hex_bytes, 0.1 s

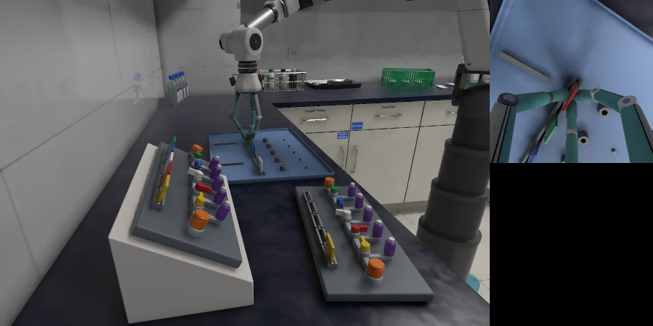R 7 296 957, 0 100 0, 99 0 13, 5, tips 0 -10 200, 6 4 200, -8 5 200. Base. Camera 326, -1 38 92, 100 2 0

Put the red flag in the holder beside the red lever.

8038017A0800800800FF780087E7CD75D7AF7B689D7A97B2800800800
